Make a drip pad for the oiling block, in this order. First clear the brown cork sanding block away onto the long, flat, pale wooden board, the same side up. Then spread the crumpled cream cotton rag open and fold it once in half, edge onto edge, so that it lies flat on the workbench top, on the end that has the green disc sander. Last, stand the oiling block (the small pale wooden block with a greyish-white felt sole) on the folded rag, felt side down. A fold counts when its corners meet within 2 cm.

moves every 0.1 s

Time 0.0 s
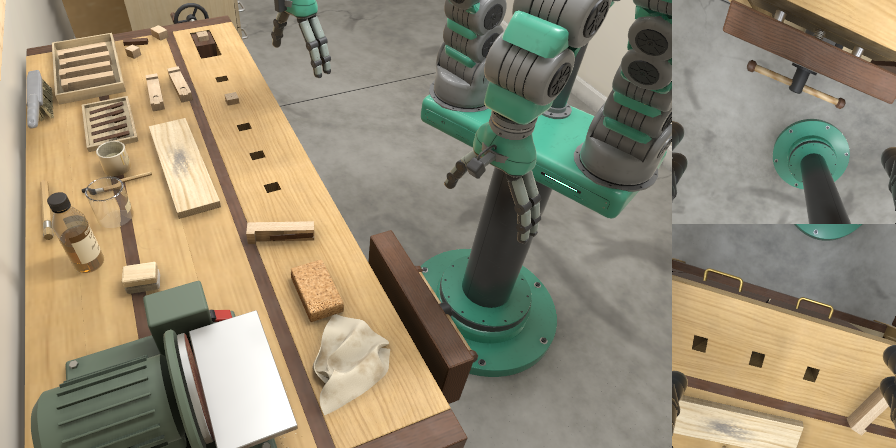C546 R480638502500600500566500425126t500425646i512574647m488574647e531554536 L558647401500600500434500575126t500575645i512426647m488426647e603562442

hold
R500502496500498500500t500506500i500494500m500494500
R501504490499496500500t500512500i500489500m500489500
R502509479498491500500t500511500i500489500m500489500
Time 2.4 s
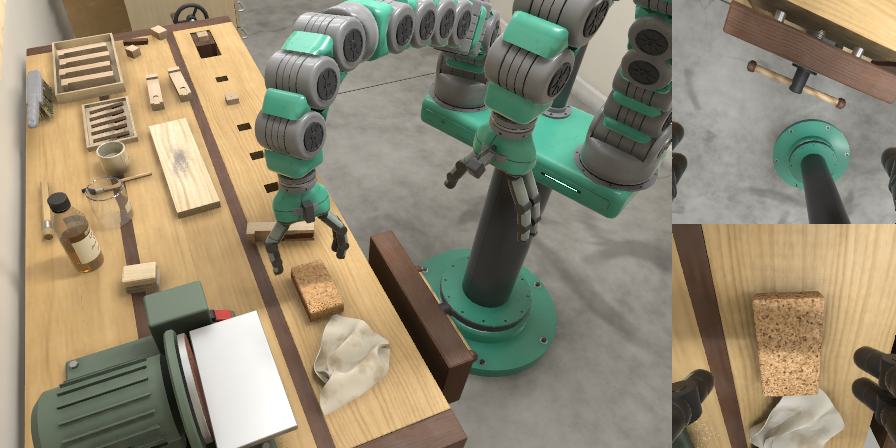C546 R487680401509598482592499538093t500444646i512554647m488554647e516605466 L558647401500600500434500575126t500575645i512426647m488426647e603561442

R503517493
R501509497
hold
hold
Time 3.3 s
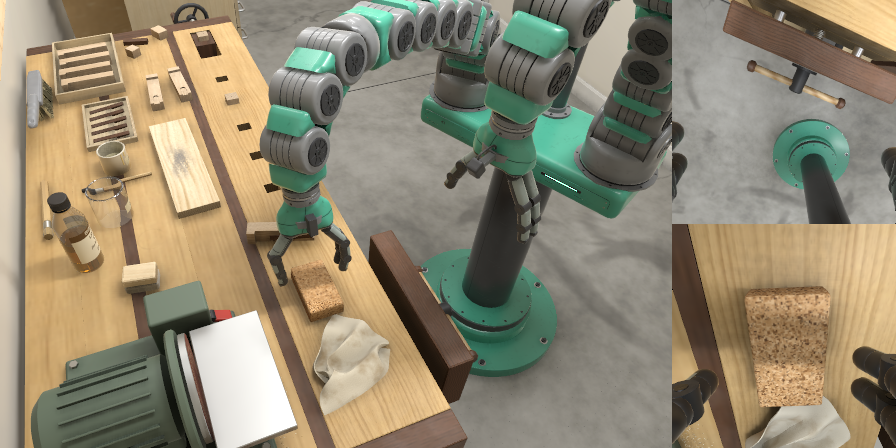C546 R488685399508598481593500538087t500448646i512553647m488553647e517607465 L558647401500600500434500575126t500575645i512426647m488426647e603562442

R505515496i500496500m500496500
R505518496i500496500m500496500
R503519496i500496500m500496500
R502518497500501500500t500502500i500496500m500496500
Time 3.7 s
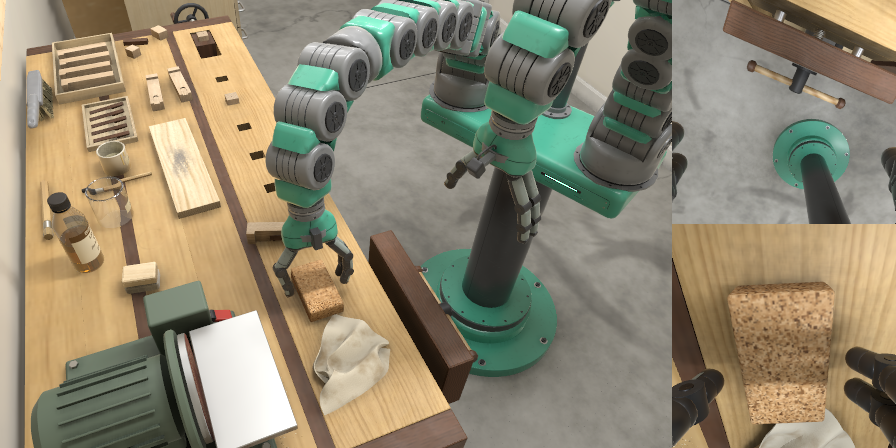C546 R489692398508598481593500537080t500451646i512548647m488548647e518611463 L558647401500600500434500575126t500575645i512426647m488426647e603562442

R502515498t500503500i500496500m500496500
R501510498t500503500i500496500m500496500
R500506498t500503500i500496500m500496500
Ri500495500m500495500
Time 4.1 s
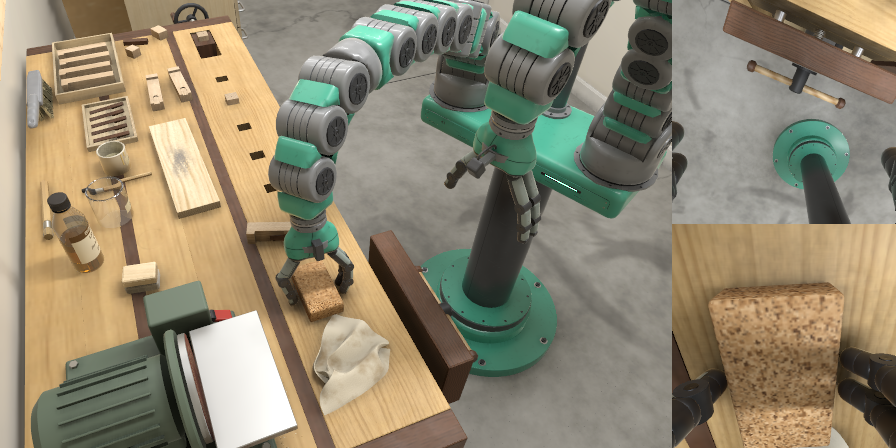C546 R490696397508598481593499536074t500454646i512545647m488544647e518613462 L558647401500600500434500575126t500575645i512426647m488426647e603562442

Rt500503500i500495500
Rt500503500m500495500
Rt500505500i500495500m500495500
Rt500505500i500495500m500495500
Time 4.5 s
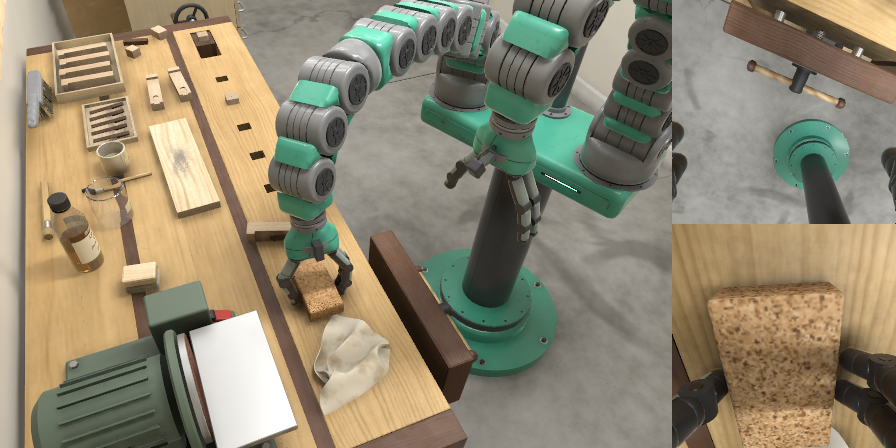C546 R490696397508598481593499536067t500457646i512544646m488539647e517613462 L558647401500600500434500575126t500575645i512426647m488426647e603562442

Rt500505500m500495500
R499498500t500505500i500495500m500495500
R499493500t500501500i500499501m500499500
R499486501t500506499i500497500m500495499
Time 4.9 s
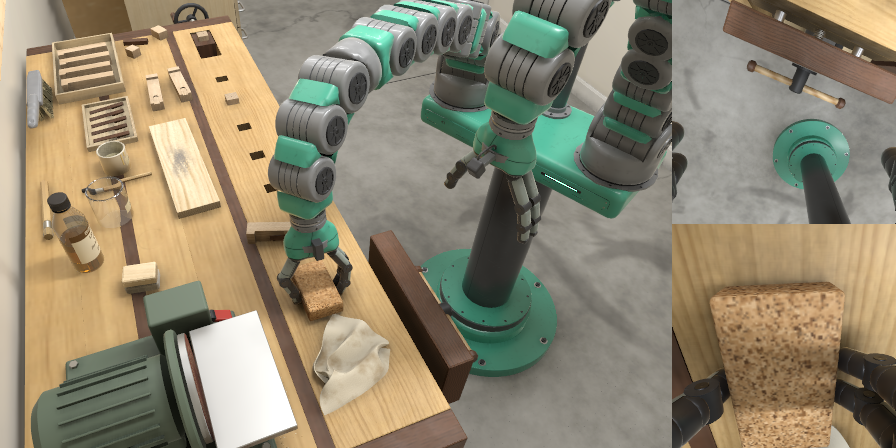C546 R490695397508598481593499536061t500460646i512541647m488537647e518613462 L558647401500600500434500575126t500575645i512426647m488426647e603562442

R499481501t500512498i500493500m500490498
R499482501t500517497i500488499m500486497
R500487501i500490499m500485497
R500494501t500518496i500489498m500482496
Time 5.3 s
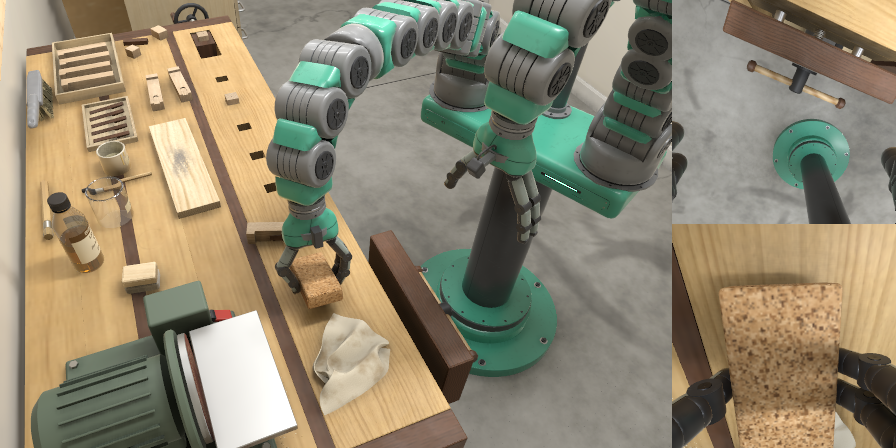C546 R490688397508598481593500536057t500463645i512537647m488536647e518609463 L558647401500600500434500575126t500575645i512426647m488426647e603562442

R500498500
Rm500482497
hold
R500500501 Lt500497500i500503500m500503500
R496498506 Lt500492500i500509500m500509500
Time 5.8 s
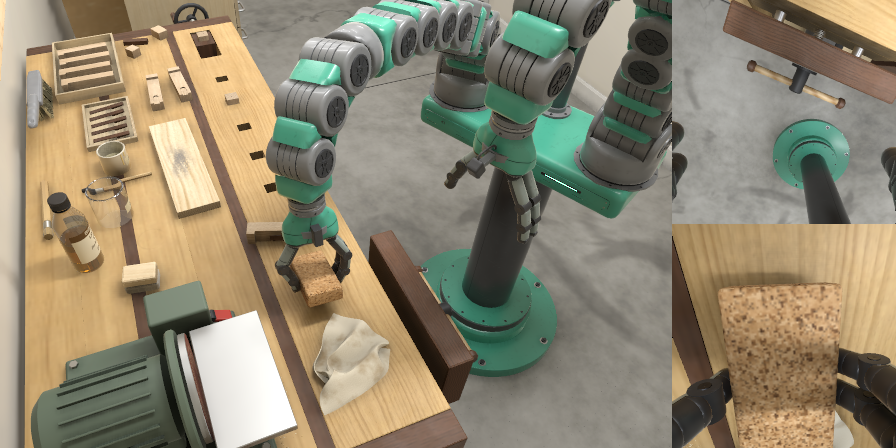C546 R490688397508598481593500536056t500463645i512537646m488536647e518609463 L558647401500600500434500575126t500574646i512427647m488427647e603562442

R490496514 Lt500488500i500512500m500512500
R481494525 Lt500489500i500511500m500511500
R475492535 L499500499t500491500i500511500m500511500
R468488544 L495502497499502501500t500494500i500511500m500511500
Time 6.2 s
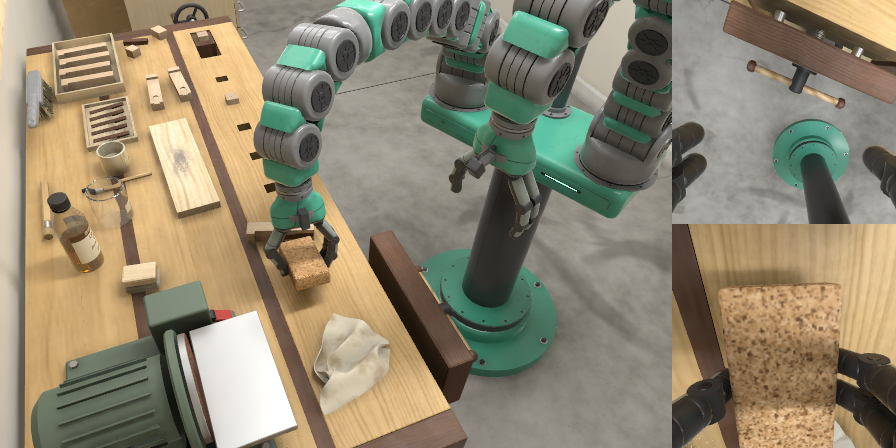C546 R483686407508598480593500536056t500463645i512537646m488536647e514604470 L557647401500600500434500575103t500561646i512441647m488441647e603562442

R465487549 L490504494498505502500t500495500i500511500m500511500
R463487550 L482508488496509503500t500495500i500511500m500511500
R463488549 L474511483495512505500t500493500i500511500m500511500
R462489547 L468513479494515506500t500492500i500511500m500511500
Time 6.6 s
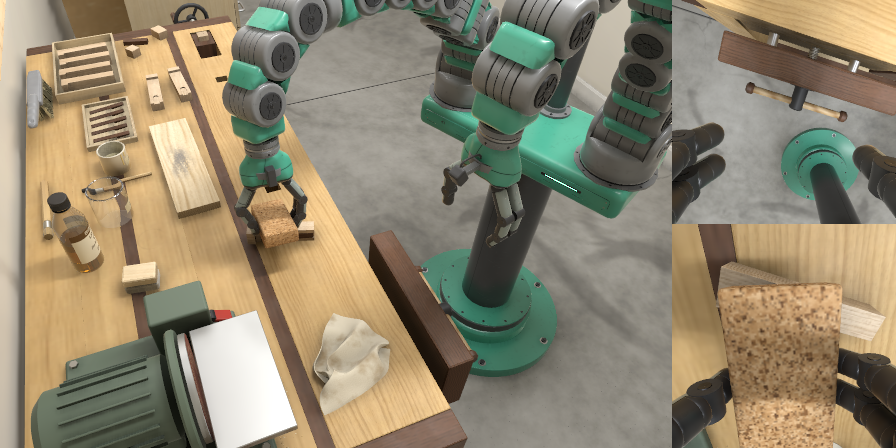C546 R468680427508598480593500536056t500463645i512537646m488536647e505597486 L550650396496600496443501582083t500555646i512454647m488454647e599565440

R460492546501499500500 L465513478493516507500t500491500i500512500m500512500
R459497543 L464514477492517507500t500491500i500512500m500512500
R458500540 L464515476492518507500t500491500i500512500m500512500
R456501538500499500500 L464515476492518508500t500491500i500505500m500505500
